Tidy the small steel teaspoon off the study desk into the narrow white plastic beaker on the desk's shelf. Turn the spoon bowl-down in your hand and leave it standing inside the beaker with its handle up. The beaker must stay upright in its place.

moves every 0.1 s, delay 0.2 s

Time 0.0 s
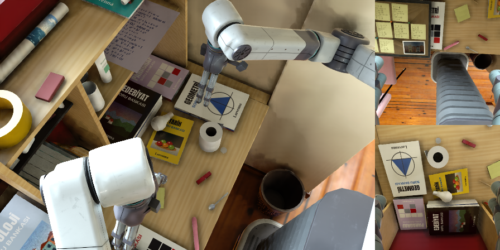C563 R519697386500600500454500411126t500425646i512574647m488574647e608675396 L478661285500600500546500589126t500575645i512426647m488426647e496630197

R501499499 L501499499
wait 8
R500499498500501500500
R491503492500504499500t500506500i500494500m500494500e490493499
R481508485499509498500t500512500i500489500m500489500e482485498
R472515479499514497500t500511500i500489500m500489500e475481495
R469521476499518497500t500509499i500490499m500490499e471481492
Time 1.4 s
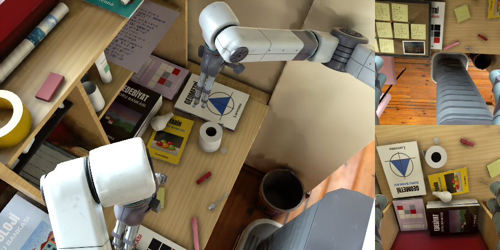C563 R515699383502600499449500414118t500432646i512567647m488567647e604672396 L478661285500600500546500589126t500575645i512426647m488426647e496630197

R471524474499519497500t500507500i500489500m500489500e472485489 L501499499
R476523473499519497500t500506500i500489500m500489500e474487488
R483523474500519498500t500506500i500488500m500488500e479497486
R490524476501519499500t500506499i500489497m500489497e485508486
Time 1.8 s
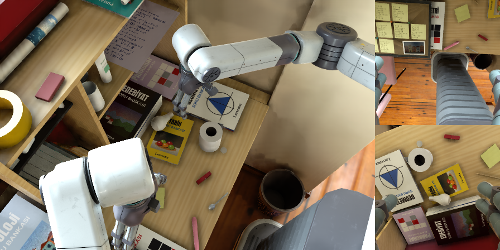C563 R503709373507600497428503431094t500442646i512553647m488553647e593665392 L478661285500600500546500589126t500575645i512426647m488426647e496630197

R495527477501519499500t500507500i500489493m500489493
R498528478501519499500t500508500i500487486m500487486
R503528478501519499500t500509498i500488487m500488487
R508529479502519500500t500509493i500489491m500489491
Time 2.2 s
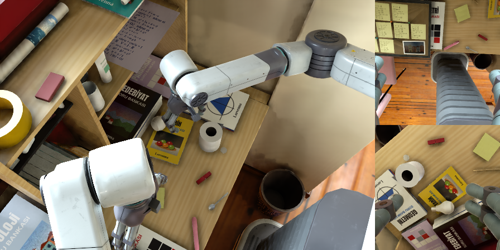C563 R499720363509600496411506454070t500450646i512537639m488537639e588670387 L478661285500600500546500589126t500575645i512426647m488426647e496630197

R513530479502519500500t500509490i500490496m500490496
R517529480502519500500t500511487i500490499m500490499
R520530482502520501500t500511490i500495500m500495500
R523532483502519501500t500509494i500495500m500495500
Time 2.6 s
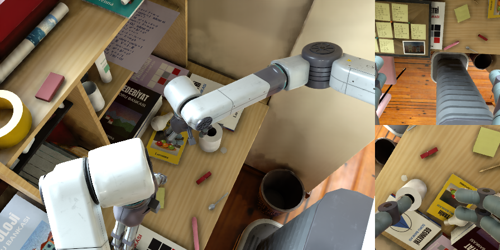C563 R504735353508600497401507485039t500466633i512523630m488523630e591678385 L478661285500600500546500589126t500575645i512426647m488426647e496630197

R525533484501519501500t500506498i500496500m500496500
R526533484501519501500t500505500
R529533483502520502500t500506500e521518501
R531532483502519502500t500507500
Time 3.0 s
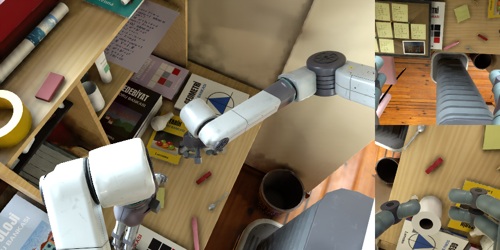C563 R514749346505600497401506513027t500474629i512518630m488518630e600687384 L478661285500600500546500589126t500575645i512426647m488426647e496630197

R532532485502519502500e525522495
R531534485502519502500t500500499i500499500m500499500e527524492
R530534486501519502500t500501499i500497499m500497499
R529534486501519501500t500499500i500499500m500499500
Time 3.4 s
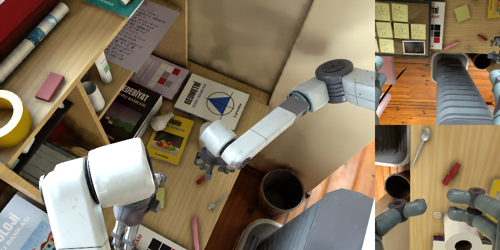C563 R525762340502600499407503538021t500479629i512518630m488518630e611696383 L478661285500600500546500589126t500575645i512426647m488426647e496629197

R524534486501519501500t500503500i500499500m500499500
R519534486501519501500t500502501i500502501m500502501
R513533487501518501500
R507531489500517501500i500501500m500501500
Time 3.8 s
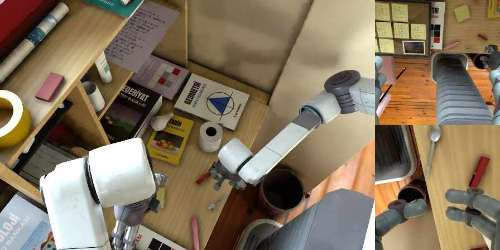C563 R536779334501600500424501565019t500481629i512517631m488517631e619703379 L478661285500600500546500589126t500575645i512426647m488426647e496630197

R504526492500512501500
R504521494500508500500
R503512496
hold
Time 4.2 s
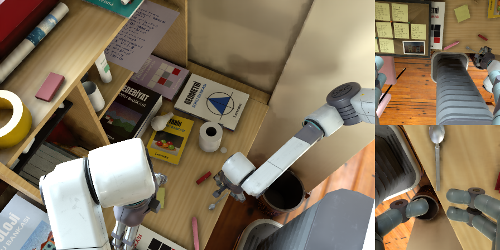C563 R537789331501600500435500576019t500481630i512518630m488518630e621709373 L478661285500600500546500589126t500575645i512426647m488426647e496630197

R501499500500500501500
hold
hold
R499500500
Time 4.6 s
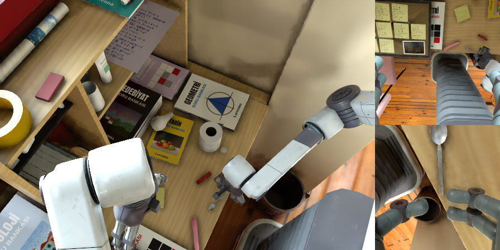C563 R538790330500600500435500576019t500481630i512518630m488518630e621709372 L478661285500600500546500589126t500575645i512426647m488426647e496630197

R498502501
R498504501
R498504500
R499504500
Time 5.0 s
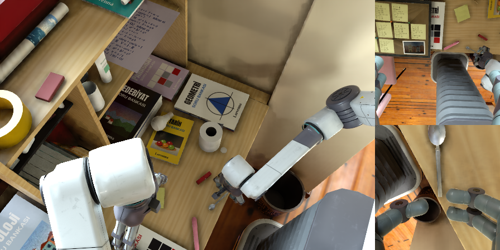C563 R537792331500600500435500576019t500481630i512518630m488518630e621709372 L478661285500600500546500589126t500575645i512426647m488426647e496630197

R499504500500499501500
R500505500
R500504500e496499500
R500505500
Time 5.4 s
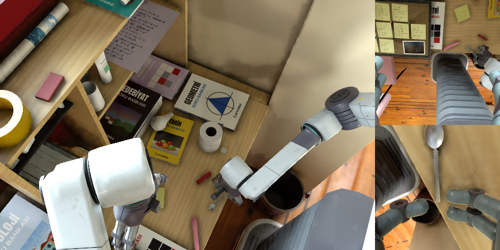C563 R536794330499600500435500576019t500481630i512518630m488518630e620710371 L478661285500600500546500589126t500575645i512426647m488426647e496630197

R500505500
R501505500
R500504500
R500505499
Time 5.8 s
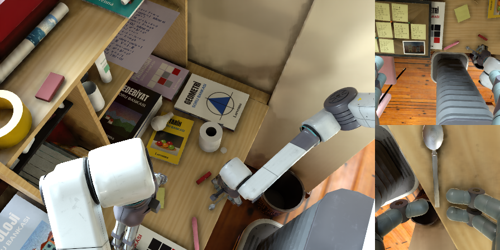C563 R536797331499600500435500576019t500481630i512518630m488518630e619710371 L478661285500600500546500589126t500575645i512426647m488426647e496630197

R501506499
R501505500
R501499500
Rt500499501i500501501m500501501
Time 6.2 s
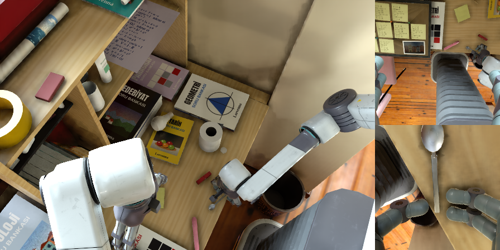C563 R535798330499600500435500576019t500481629i512517630m488517630e619710370 L478661285500600500546500589126t500575645i512426647m488426647e496630197

hold
hold
hold
hold
Rt500502500i500498500m500498500
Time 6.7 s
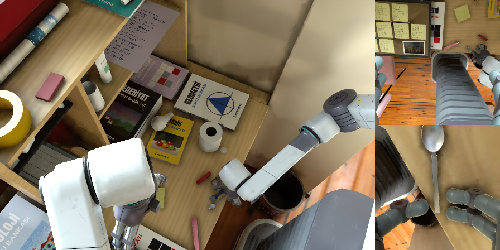C563 R535798330499600500435500576019t500481629i512518630m488518630e619710370 L478661285500600500546500589126t500575645i512426647m488426647e496630197

Rt500505500i500495500m500495500
hold
R501500500t500504500i500495500m500495500
Rt500503500i500495500m500495500
Rt500503500i500495500
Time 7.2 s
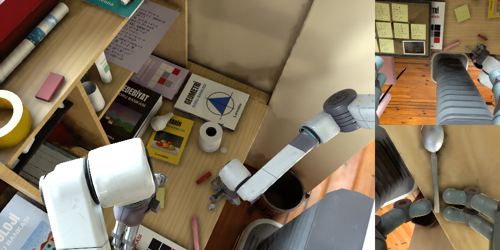C563 R535798330499600500435500576009t500486629i512512630m488512630e619710370 L478661285500600500546500589126t500575645i512426647m488426647e496630197

Rt500503500i500495500m500496500
Rt500503500i500495500m500496500
Rt500504500i500496500m500496500
Rt500499500i500501500m500501500
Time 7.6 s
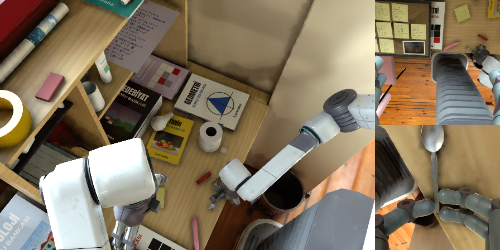C563 R535798330499600500435500576001t500489629i512507630m488508630e619710370 L478661285500600500546500589126t500575645i512426647m488426647e496630197

Rt500501499i500499499m500500499
R501498500t500502498m500499499
R501493500i500498499m500498499
R501486501501500500500
R500476501502497499500i500497499
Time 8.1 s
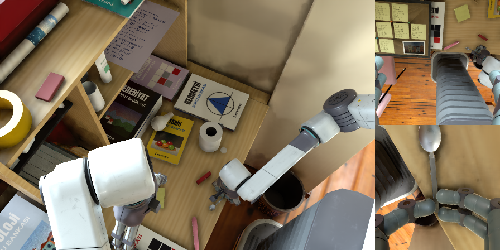C563 R535797330500600500435500576001t500489629i512507630m488507630e619710370 L478661285500600500546500589126t500575645i512426647m488426647e496630197

R498468501502492498500
R495462502504488496500
R491458504505484495500t500503499
R487460505506483495500e473484506
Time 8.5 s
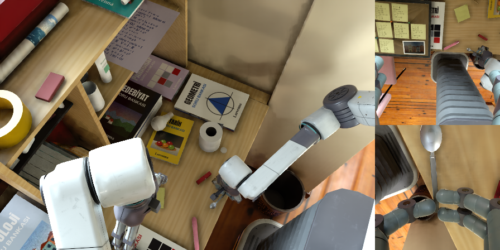C563 R534785331502600504427499569001t500489629i512507630m488507630e617707373 L478661285500600500546500589126t500575645i512426647m488426647e496630197

R483462507506483495500
R479463509507482495500
R478465509507482496500
R477465511507482497500
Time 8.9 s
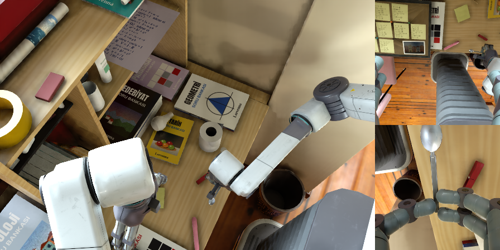C563 R527769334507599514412499548000t500490629i512507631m488507630e606701375 L478661285500600500546500589126t500575645i512426647m488426647e496630197

R476464512507483497500
R476465512508483497500
R478465511508482498500
R478464511508482499500
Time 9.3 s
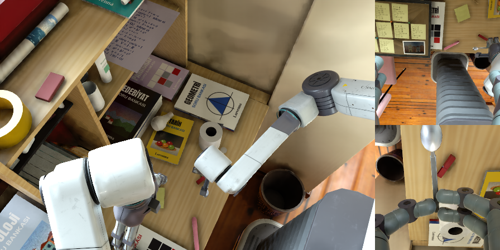C563 R517755339506596526403500524000t500490629i512507631m488507630e595693375 L478661285500600500546500589126t500575645i512426647m488426647e496630197

R479465511508483500500e481477504
R479466511508483500500
R478466512508482500500
R478466512507482501500
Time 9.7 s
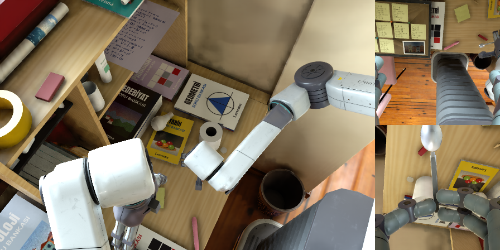C563 R507741344499593538400500498000t500490629i512507631m488507630e587684377 L478661285500600500546500589126t500575645i512426647m488426647e496630197

R479467513507483501500
R479466513508483502500
R478465512508482503500
R478465512507482503500
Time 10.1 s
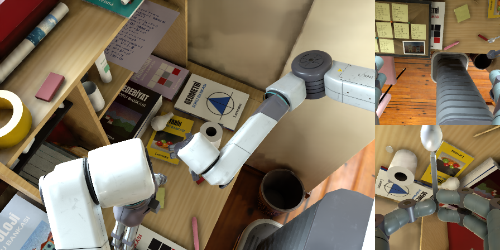C563 R497727350487588546404500472000t500490629i512507631m488507630e583675379 L478661285500600500546500589126t500575645i512426647m488426647e496630197

R479465512507482503500e497477509
R479465512507483504500e499477510
R478466512506483505500e500479509
R477466513506482505500
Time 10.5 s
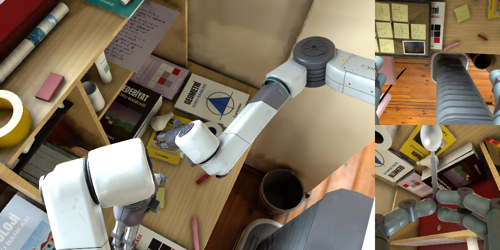C563 R487712355470582549414500448000t500490629i512507631m488507630e582666383 L478661285500600500546500589126t500575645i512426647m488426647e496630197

R477465512506482505500
R479466512505482505500
R480465512505482506500
R480465512505482507500
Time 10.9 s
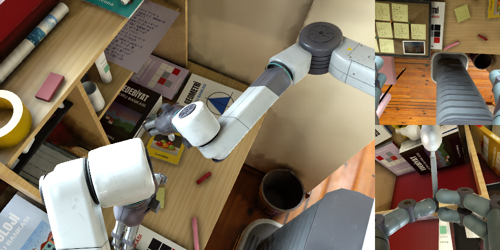C563 R475696361450574545433500425000t500490629i512507631m488507630e584659387 L478661285500600500546500589126t500575645i512426647m488426647e496630197

R480466511505483507500
R480464511504482507500
R480464510503482507500e508485509
R480465512503482507500
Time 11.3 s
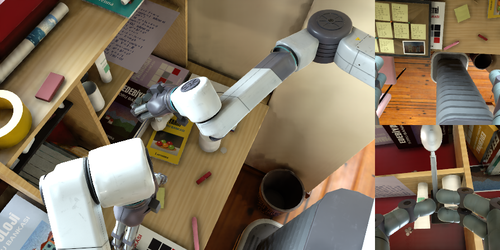C563 R466682365433566534455500411000t500490629i512507631m488507630e588653391 L478661285500600500546500589126t500575645i512426647m488426647e496630197

R480467512503483507500
R483472511502486507500
R487478508501489506500
R493488505500494503500i500496497m500499500
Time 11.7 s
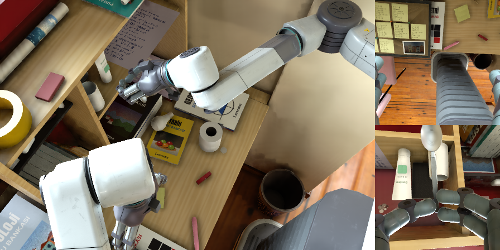C563 R458670369422559522474501404000t500490629i512507631m488507630e591648394 L478661285500600500546500589126t500575645i512426647m488426647e496630197

R498494502500497501500
hold
hold
hold
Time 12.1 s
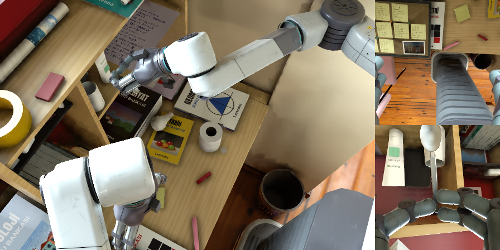C563 R455668371420557517479501402000t500489629i512507630m488507630e592648395 L478661285500600500546500589126t500575645i512426647m488426647e496630197

hold
R502498499
R503498499
hold
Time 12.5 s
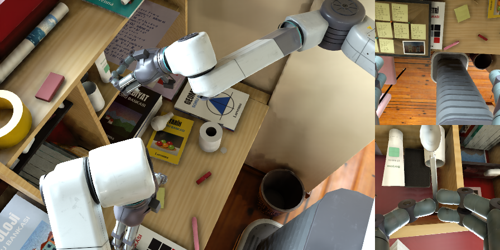C563 R456668371420557517479500402000t500489629i512507630m488507630e592648395 L478661285500600500546500589126t500575645i512426647m488426647e496630197

hold
hold
R498499502499501505500
R494500505499501511500
R492502507499500515500
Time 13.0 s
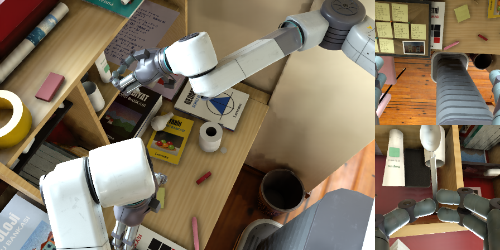C563 R455667371418555517479499402000t500489630i512507630m488507630e592648395 L478661285500600500546500589126t500575645i512426647m488426647e496630197

R491502508499499517500
R490502509499497518500
R490502509499495519500i500497499m500499500
R490501508500493518500
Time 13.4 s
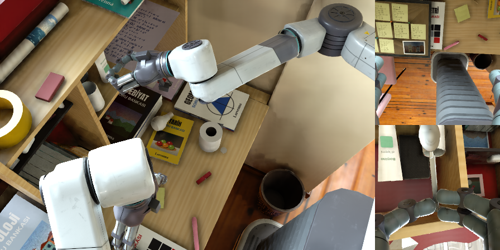C563 R450668374408535515481493402000t500489630i512507630m488507630e595659395 L478661285500600500546500589126t500575645i512426647m488426647e496630197

R490502507500491518500
R489502507499490517500
R489503506499490516500
R488501506499489515500
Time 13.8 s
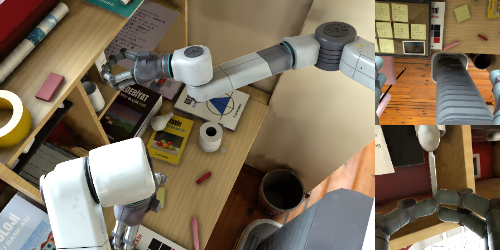C563 R446669377401514506493490401000t500490629i512506630m488507630e597673391 L478661285500600500546500589126t500575645i512426647m488426647e496630197

R486503507499489514500
R484503505499490511500
R483502500499493506500
R485500498
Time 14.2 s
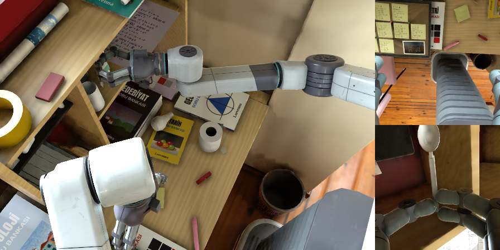C563 R438670379401493488513489401000t500490629i512506630m488507630e590688377 L478661285500600500546500589126t500575645i512426647m488426647e496630197

R489503498
R495508499500500501500
R500513500
R502519501
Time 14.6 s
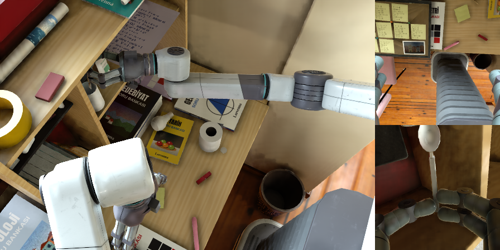C563 R433672378402490485516488402000t500489630i512507630m488507630e584687370 L478661285500600500546500589126t500575645i512426647m488426647e496630197

R502520501
R502519501
R502517500
R502514500
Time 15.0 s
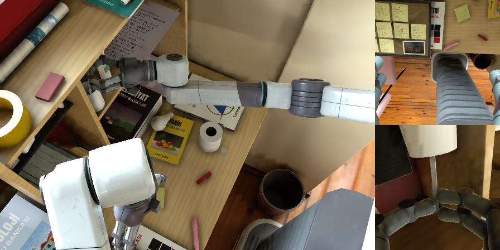C563 R433681379402490485516488402000t500489630i512507631m488507630e584690366 L478661285500600500546500589126t500575645i512426647m488426647e496630197

R503511500
R502504500
hold
Rt500504498m500498499
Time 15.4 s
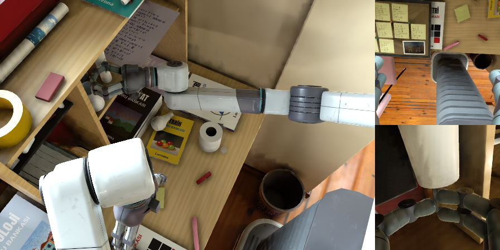C563 R433686379402490485516488402000t500489630i512507631m488507630e584692364 L478661285500600500546500589126t500575645i512426647m488426647e496630197

hold
hold
hold
hold
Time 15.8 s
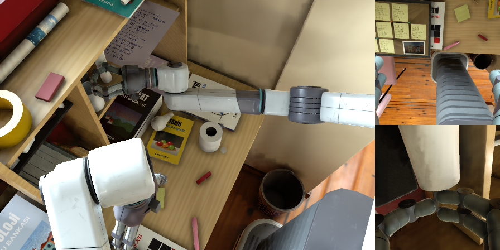C563 R433686379402490485516488402000t500490630i512507631m488507630e583692364 L478661285500600500546500589126t500575645i512426647m488426647e496630197

R503497501
hold
hold
hold
Rt500503498i500497499
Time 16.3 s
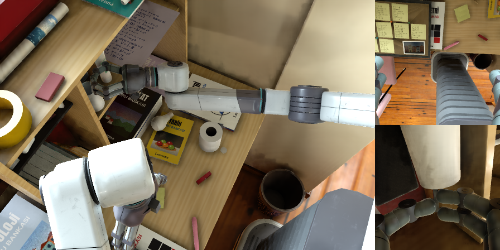C563 R434686379402490485516488402000t500490630i512507631m488507630e584692364 L478661285500600500546500589126t500575645i512426647m488426647e496630197

Rt500501500i500499500m500499500
Rt500499500i500501500m500501500
Rt500498500i500502500m500502500
Rt500497500i500503500m500503500
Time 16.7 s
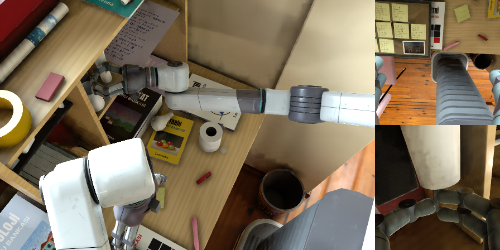C563 R433686379402490485516488402000t500489630i512507631m488507631e584692364 L478661285500600500546500589126t500575645i512426647m488426647e496630197

Rt500498500i500504500m500504500
hold
hold
R502496499
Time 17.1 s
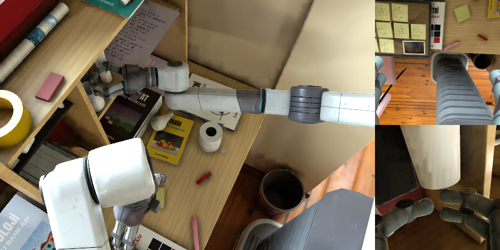C563 R433686379402490485516488402007t500487630i512511631m488511630e584692364 L478661285500600500546500589126t500575645i512426647m488426647e496630197

R505489499
R511483498
R522483497
R534486496
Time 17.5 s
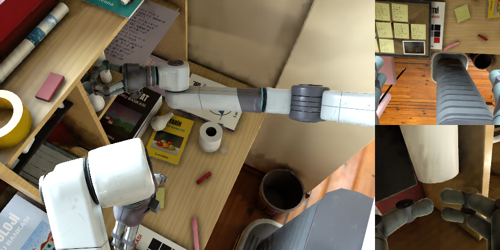C563 R436682379402490485516488402007t500487630i512511631m488512631e586692367 L478661285500600500546500589126t500575645i512426647m488426647e496630197

R545490494
R550492491
R544495491
R534497493
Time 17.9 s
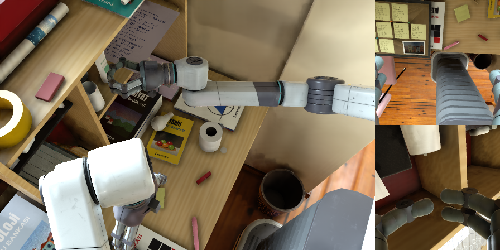C563 R454678376402490486515488402007t500487630i512511631m488512631e603698377 L478661285500600500546500589126t500575645i512426647m488426647e496630197

R519498496
hold
hold
R500499499
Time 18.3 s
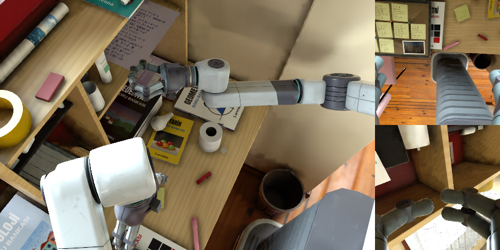C563 R461678374402490485516488402007t500487630i512511631m488512631e612700380 L478661285500600500546500589126t500575645i512426647m488426647e496630197

hold
hold
hold
R502499499
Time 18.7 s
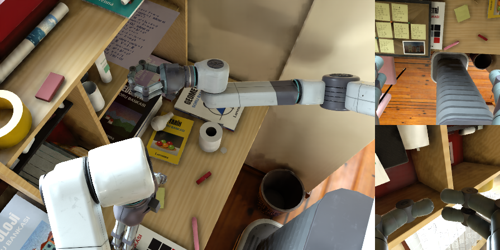C563 R461678374402490485516488402007t500487630i512511631m488512631e612700379 L478661285500600500546500589126t500575645i512426647m488426647e496630197

hold
hold
hold
hold
